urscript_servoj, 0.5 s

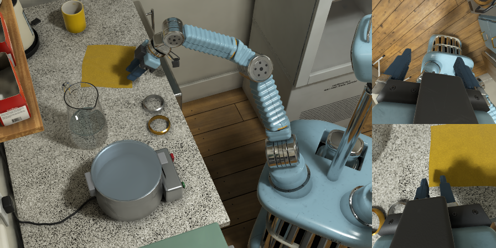R joints -22 -23 -59 58 -36 74 -4, 165 -752 954, 36 -53 -76, -83 -56 0, 27. L joints -23 12 2 61 -20 114 18, 424 202 950, 0 0 -100, 0 -100 0, 94. Torso joints 249. Camera 1184 -88 2334, -53 -24 -81, -43 91 1
servoj([-0.3757, -0.3946, -1.0247, 1.0099, -0.6318, 1.2969, -0.0674]) # right
rq_move(183) # right
servoj([-0.4000, 0.2107, 0.0391, 1.0633, -0.3558, 1.9972, 0.3116]) # left
rq_move(0) # left
set_torso([0.249])

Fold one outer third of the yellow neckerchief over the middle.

servoj([-0.4672, -0.3867, -1.1534, 1.0629, -0.6286, 1.2024, -0.0416]) # right
